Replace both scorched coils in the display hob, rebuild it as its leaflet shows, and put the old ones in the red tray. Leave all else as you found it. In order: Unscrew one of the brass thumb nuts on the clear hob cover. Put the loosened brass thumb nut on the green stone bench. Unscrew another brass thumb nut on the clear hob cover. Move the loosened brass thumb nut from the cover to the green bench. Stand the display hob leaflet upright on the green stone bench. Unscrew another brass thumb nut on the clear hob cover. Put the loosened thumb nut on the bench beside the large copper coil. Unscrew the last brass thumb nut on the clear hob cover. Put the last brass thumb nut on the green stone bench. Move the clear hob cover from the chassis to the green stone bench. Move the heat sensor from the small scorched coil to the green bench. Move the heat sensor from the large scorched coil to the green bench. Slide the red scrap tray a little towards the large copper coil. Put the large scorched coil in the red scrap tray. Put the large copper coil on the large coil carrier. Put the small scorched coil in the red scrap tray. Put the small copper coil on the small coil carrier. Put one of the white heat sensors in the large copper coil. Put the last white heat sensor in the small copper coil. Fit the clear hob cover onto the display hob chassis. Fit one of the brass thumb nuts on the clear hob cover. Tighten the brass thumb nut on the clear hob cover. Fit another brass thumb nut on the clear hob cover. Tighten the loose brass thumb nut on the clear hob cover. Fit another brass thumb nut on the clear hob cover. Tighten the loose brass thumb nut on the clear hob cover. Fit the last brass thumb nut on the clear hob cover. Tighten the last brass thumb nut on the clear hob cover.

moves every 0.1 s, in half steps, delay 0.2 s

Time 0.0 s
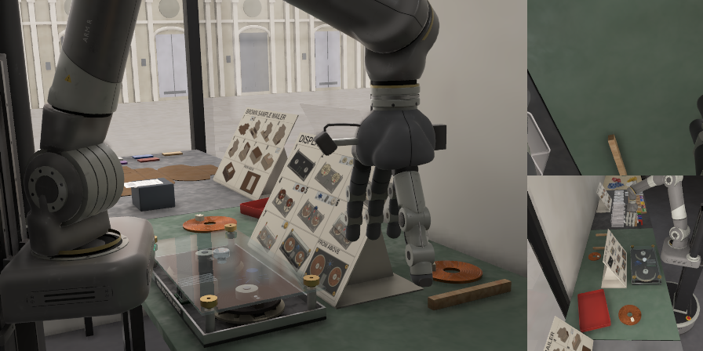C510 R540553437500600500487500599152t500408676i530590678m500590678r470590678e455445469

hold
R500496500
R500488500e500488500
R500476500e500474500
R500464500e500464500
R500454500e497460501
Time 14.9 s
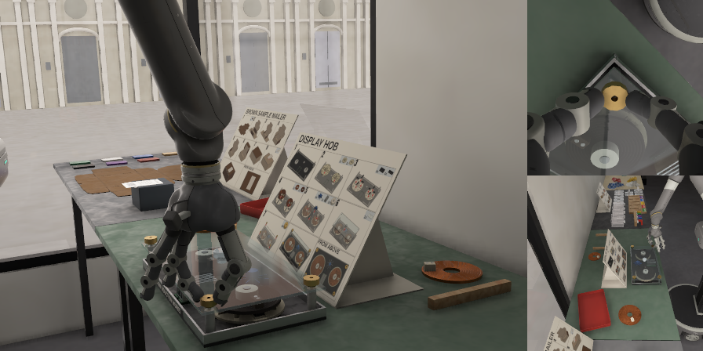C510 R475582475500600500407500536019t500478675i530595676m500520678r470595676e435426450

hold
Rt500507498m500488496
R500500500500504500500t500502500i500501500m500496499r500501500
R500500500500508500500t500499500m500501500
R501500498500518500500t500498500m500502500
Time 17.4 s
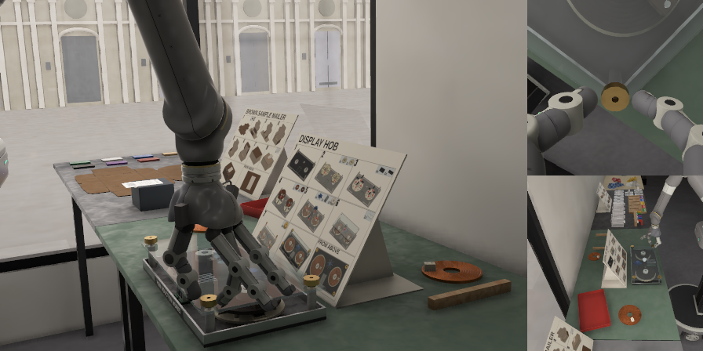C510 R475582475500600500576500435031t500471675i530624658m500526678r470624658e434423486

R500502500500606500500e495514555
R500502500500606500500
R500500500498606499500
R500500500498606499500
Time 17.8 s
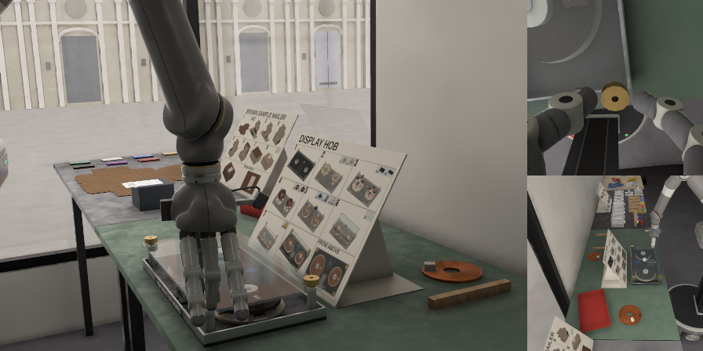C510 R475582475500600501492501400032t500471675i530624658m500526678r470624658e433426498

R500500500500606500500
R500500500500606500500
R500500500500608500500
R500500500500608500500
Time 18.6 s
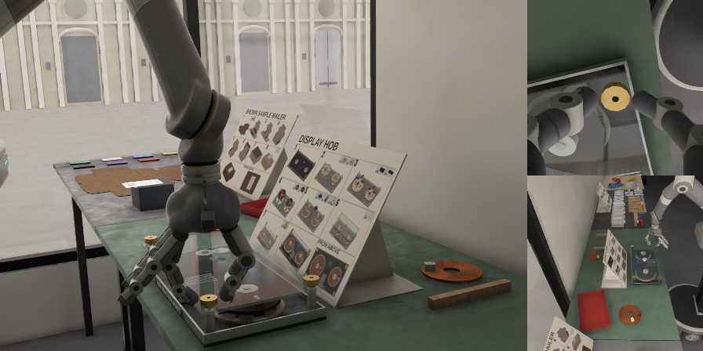C510 R475582475500600500402500519032t500471675i530624658m500526678r470624658e430438522

R500502500500598500500
R498500499500562500500
hold
hold
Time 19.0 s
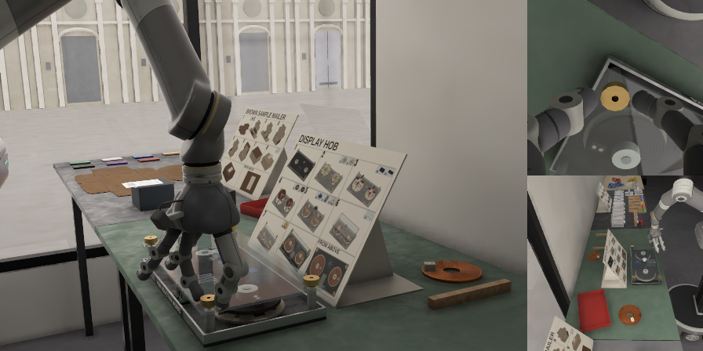C510 R475582475500600500434500575032t500471675i530624658m500526678r470624658e429445530

R501500498
hold
hold
Rt500504501m500495500
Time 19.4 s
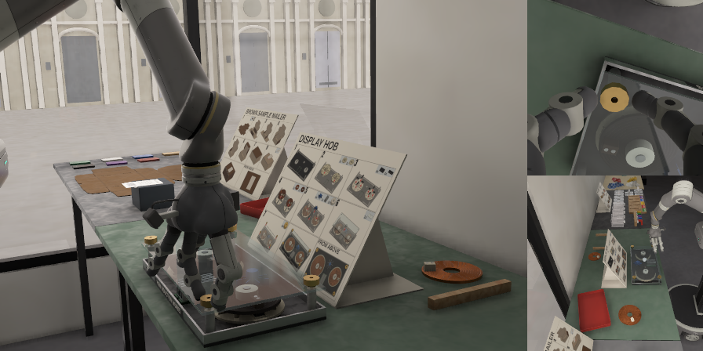C510 R475582475500600500437500577032t500471675i530624658m500526678r470624658e429445530

hold
Rt500505500m500495500
Rt500501499m500498499
Rt500504498i500499501m500493497r500499501
Rt500508497i500495504m500487495r500495504
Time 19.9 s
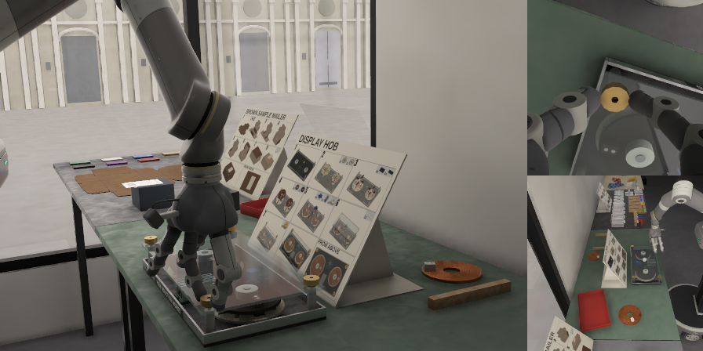C510 R475582475500600500436500577024t500475676i530624658m500522678r470624658e429445530

Rt500510496i500491507m500484494r500491507
Rt500509497i500492506r500492506
R500500500500476500500t500509497i500492506r500492506
R500500500500430500500i500492505r500492505
R500498500500400500500i500492505r500492505
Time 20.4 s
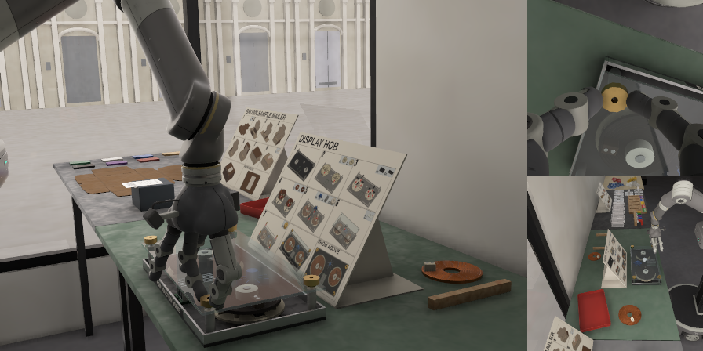C510 R475583475500600500431500572021t500476675i530614665m500521677r470614665e429445530

R500498500500390500500i500492505r500492505
R500498500500390500500i500492505r500492505
R500498500500390500500i500492505r500492505
R500498500500392500500i500493503r500493503
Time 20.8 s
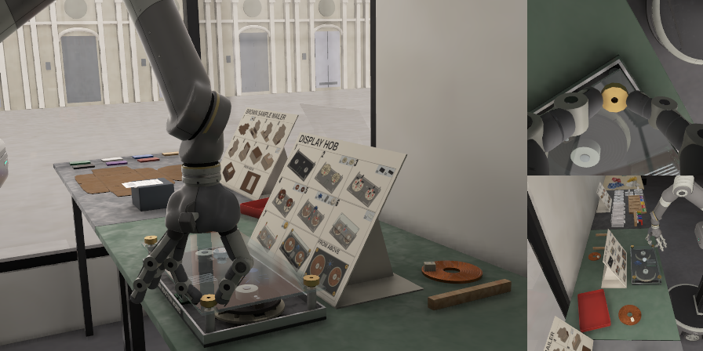C510 R475582475500600500400500499021t500476675i530604672m500521677r470604672e431437519

R500498500500392500500
R500500500502392501500i500497501r500497501
R500498500502390501500i500497501r500497501
R500498500500390500500
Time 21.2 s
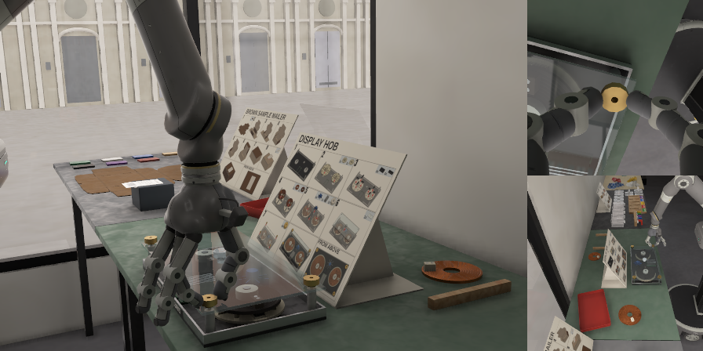C510 R475583475500600500434500424021t500476675i530597675m500521677r470597675e432430507

R500498500500392500500
R500498500500392500500
R500498500502392501500
R500498500502392501500
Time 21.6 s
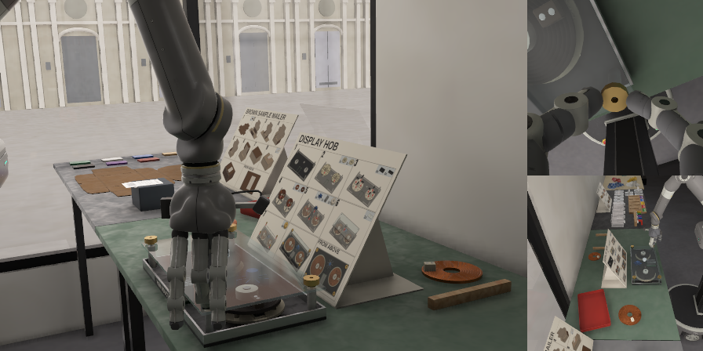C510 R475582475500600499514499401021t500476675i530594676m500521677r470594676e433426496

R500498500500392500500
R499498502500392500500
R499500502500390500500
R500498500500392500500
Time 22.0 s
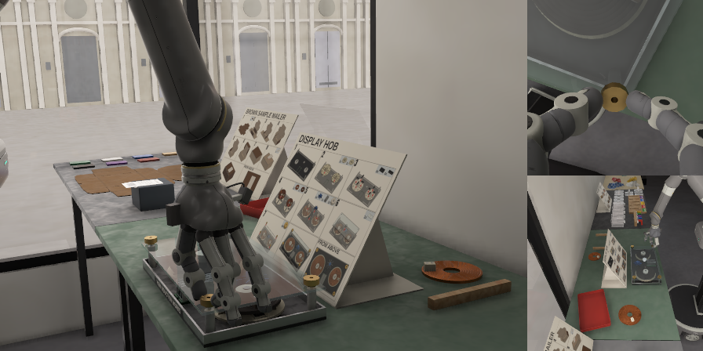C510 R475582475500600500584500445021t500477675i530594676m500521677r470594676e434424485

R500498500500392500500
R500500500500392500500
R500498500499392502500
R500498500499392502500
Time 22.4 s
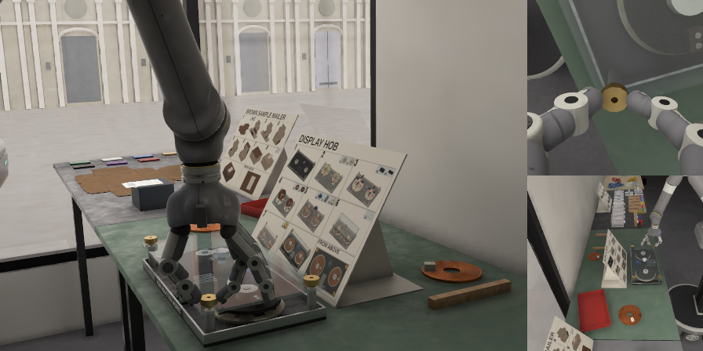C510 R475582475501600500593500537021t500476675i530594676m500521677r470594676e435423476

R500500500500392500500
R498498499502392501500
R498498499500392500500
R500500500500392500500
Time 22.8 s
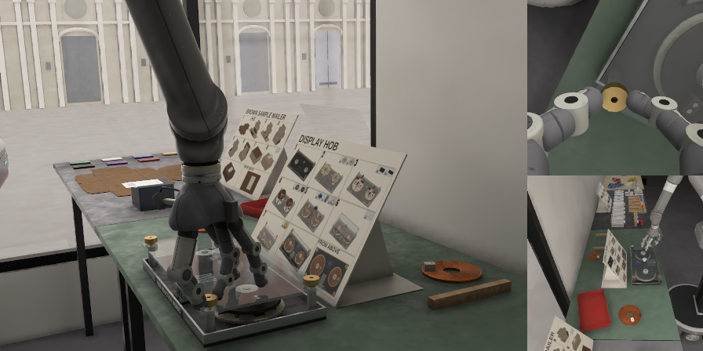C510 R475582475500600500543500590021t500476675i530594676m500521677r470594676e435423468

R500498500500390500500
R501498498500390500500
R500500500500392500500
R500500500500392500500
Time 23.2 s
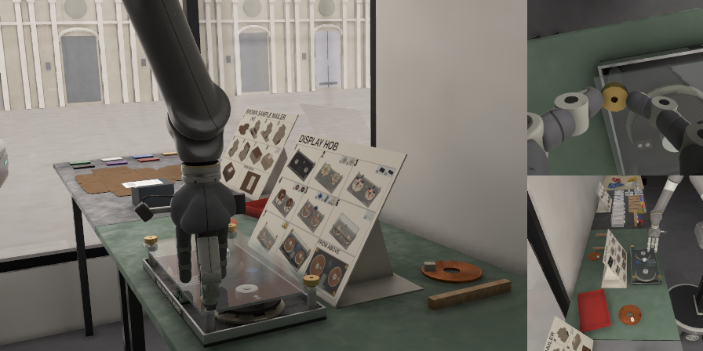C510 R475582475500600500461500592021t500477675i530594676m500521677r470594676e435424459

R501500498500392500500
R501500498500418500500
R500498500500462500500
hold
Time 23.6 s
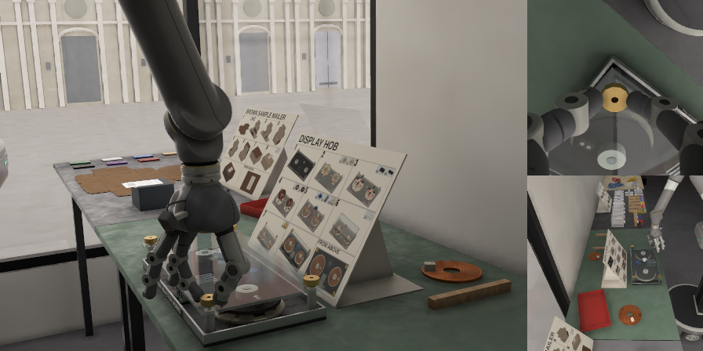C510 R475582475500600500407500536021t500477675i530594676m500521677r470594676e435426451

hold
R500500500500504500500t500506498m500488496
R500498500500508500500t500502499m500496499
R500498500500518500500t500499500m500501500
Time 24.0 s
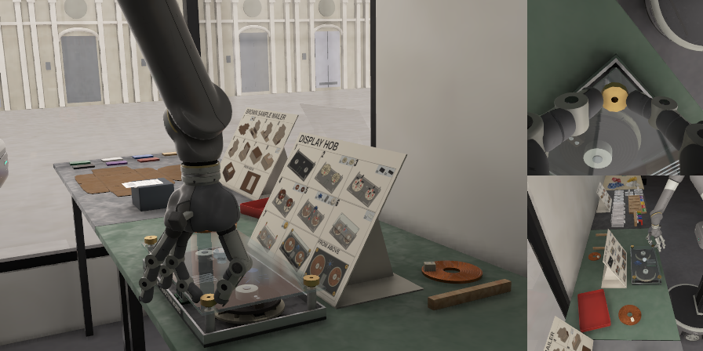C510 R475582475500600500407500536021t500477675i530594676m500521677r470594676e435426450

R500498500500530500500t500498500m500502500
R500500500500556500500t500497500m500503500
R500500500500582500500
R500500500500598500500i500502499r500502499
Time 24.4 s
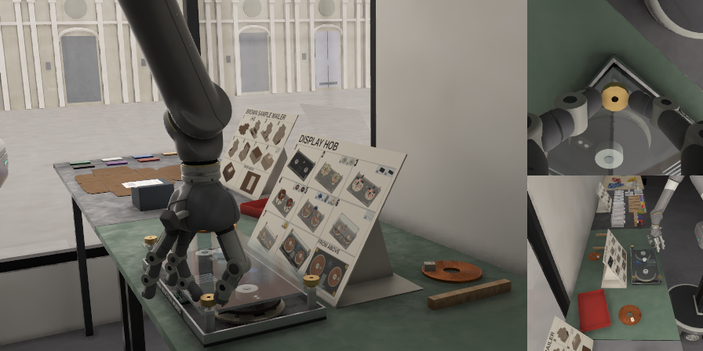C510 R475582475500600500419500559025t500475675i530594676m500523678r470594676e435425453

R500500500500608500500t500499500i500513493m500501500r500513493
R500500500500614500500t500498501i500520489m500501500r500520489
R500500500500614500500i500517490m500501500r500517490
R500500500500614500500i500513491m500501500r500513491
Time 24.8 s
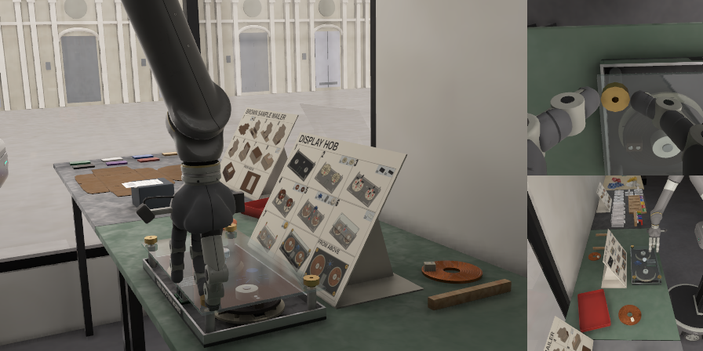C510 R475582475500600500500500600029t500473675i530610668m500525678r470610668e435423461

R500500500500614500500i500511492m500501500r500511492
R500500500500614500500
R500500500500614500500i500505496r500505496
R498500499500614500500i500502498r500502498
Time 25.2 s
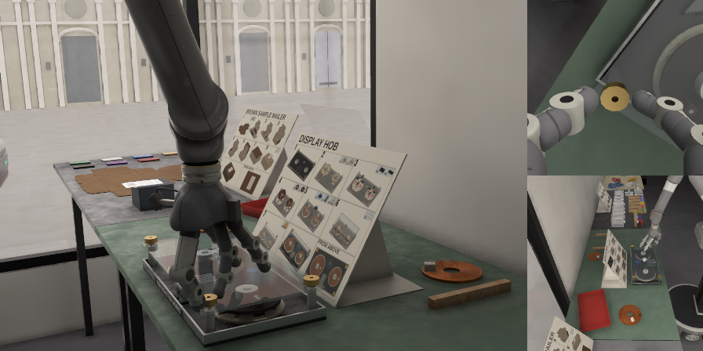C510 R475582475500600500570500571031t500472676i530622659m500526678r470622659e435423470

R497500501500612500500
R499500502500612500500e497502547
R500500500500614500500
R500500500500614500500
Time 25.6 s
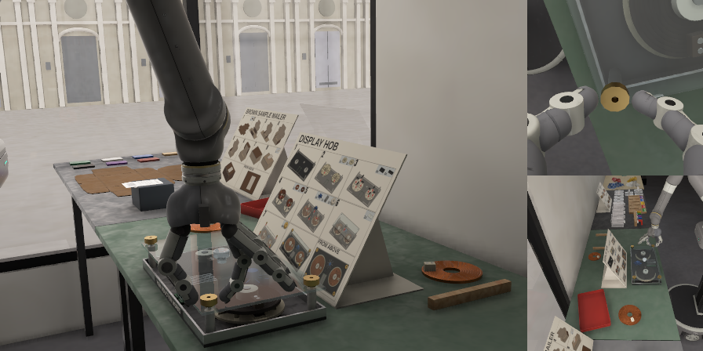C510 R475582475500600500600500490031t500472676i530624657m500526678r470624657e434423479

R500500500500612500500
R500500500500612500500
R500500500500612500500
R499500502498614499500
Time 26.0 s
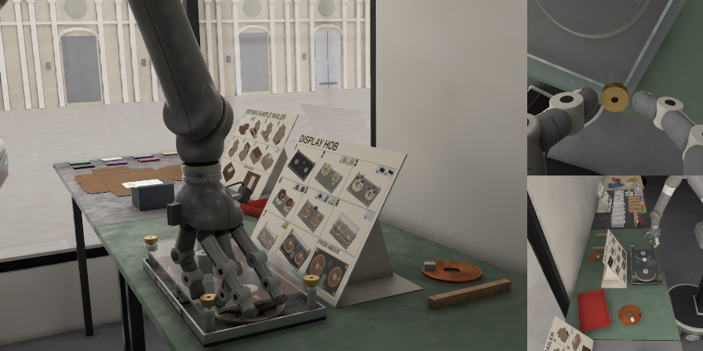C510 R475582475500600500545500411031t500472676i530624657m500526678r470624657e434424489

R500500500498612499500
R500500500500612500500
R500502500500614500500
R500500500500614500500
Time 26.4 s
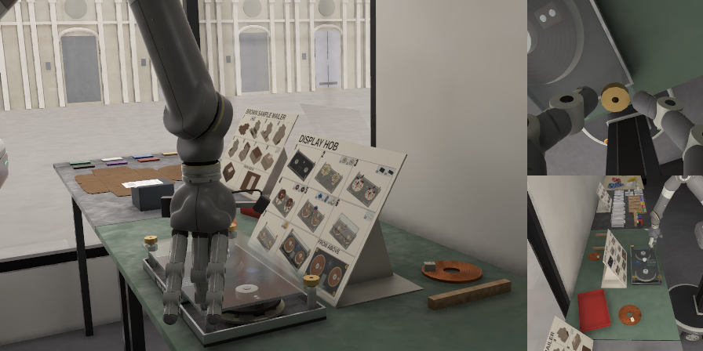C510 R475582475500600500470500405031t500472676i530624657m500526678r470624657e433427501

R500500500500612500500
R500502500500612500500
R500502500500612500500
R500502500497612501500
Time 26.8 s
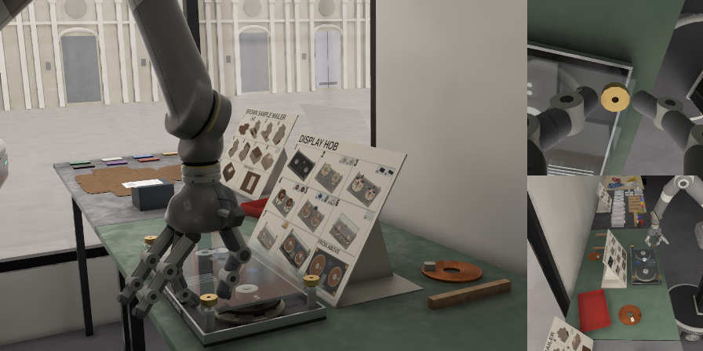C510 R475582475500600501407500464031t500472676i530624657m500526678r470624657e432433513

R500500500497604501500
R500500500500566500500
hold
R499500497500502500500
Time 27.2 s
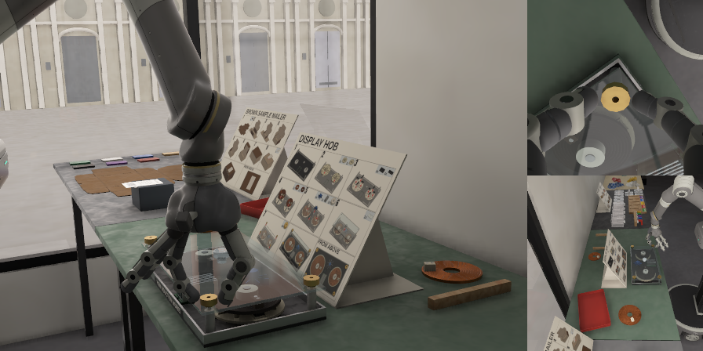C510 R475582475500600500406500535031t500472676i530624657m500526678r470624657e430440524

hold
R499500502
Rt500504500m500497500
Rt500505500m500495500
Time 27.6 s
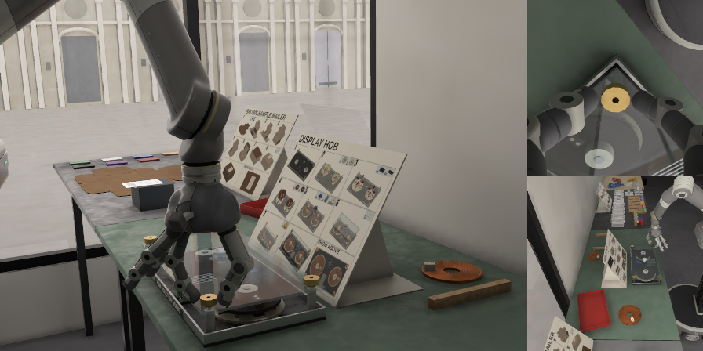C510 R475582475500600500407500536031t500472676i530624657m500526678r470624657e430440524

Rt500505500
Rt500501500m500499500
Rt500504499i500498502m500494498r500498502
Rt500508497i500493506m500488496r500493506
R500500500500494500500t500511496i500493506m500484494r500493506
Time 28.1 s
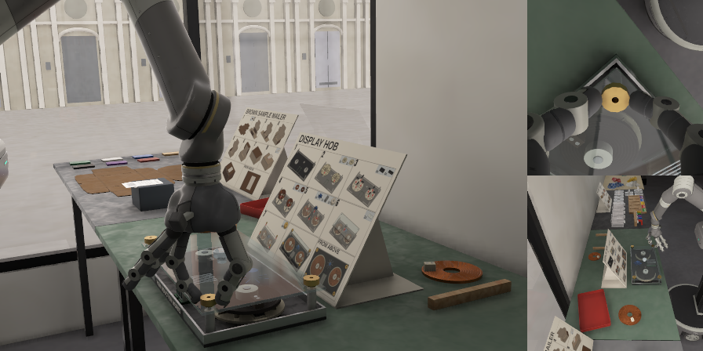C510 R475582475500600500406500535024t500475676i530624657m500523678r470624657e430440524

R500500500500458500500i500492506r500492506
R500500500500414500500t500511497i500492506m500485495r500492506
R500500500500392500500i500492506r500492506
R500500500500386500500i500492505r500492505
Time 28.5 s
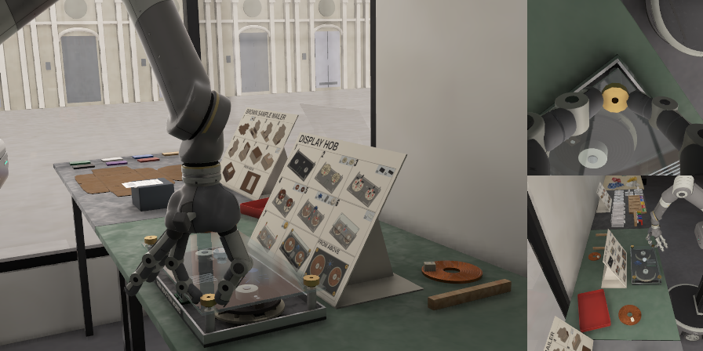C510 R475582475500600500401500513021t500477675i530616664m500521677r470616664e431437520

R500500500500384500500i500492505r500492505
R498500499500384500500i500492505r500492505
R498500499500384500500i500492505m500484494r500492505
R500500500500384500500
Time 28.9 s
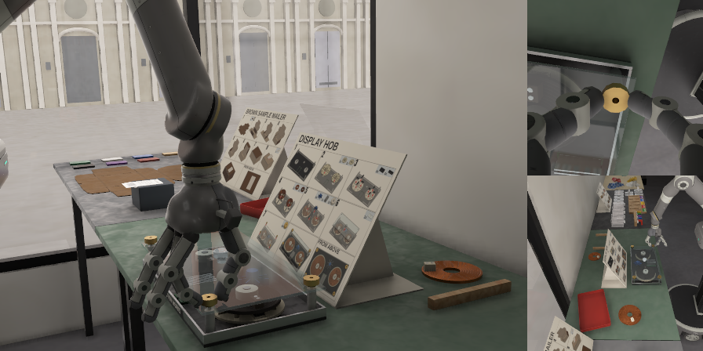C510 R475582475500600500427500431021t500477676i530606671m500522678r470606671e432430507

R500500500499386502500
R501500498499386502500
R501500498502386501500
R500500500502386501500
